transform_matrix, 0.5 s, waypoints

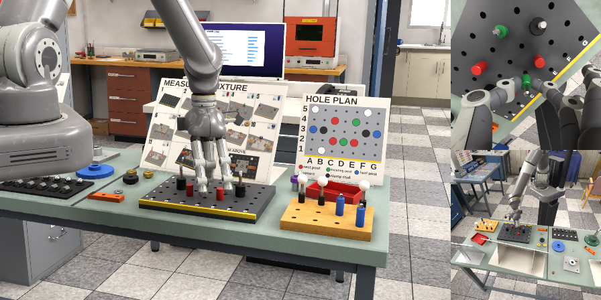R 472 134 55, -1 -4 -100, -18 -98 4, 12, tips 0 -18 175, 30 100 175, 0 17 177, -30 100 175. Base. Camera -22 -921 440, 45 86 -26, 89 -46 1
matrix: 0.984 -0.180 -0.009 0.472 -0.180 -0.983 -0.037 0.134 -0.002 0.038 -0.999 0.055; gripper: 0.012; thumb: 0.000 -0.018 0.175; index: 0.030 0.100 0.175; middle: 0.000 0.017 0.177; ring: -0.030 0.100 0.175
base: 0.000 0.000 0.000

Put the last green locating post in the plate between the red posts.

matrix: 0.984 -0.180 0.015 0.473 -0.180 -0.984 -0.017 0.133 0.018 0.014 -1.000 0.046; gripper: 0.000; thumb: 0.000 -0.004 0.170; index: 0.030 0.099 0.175; middle: 0.000 -0.005 0.168; ring: -0.030 0.099 0.175
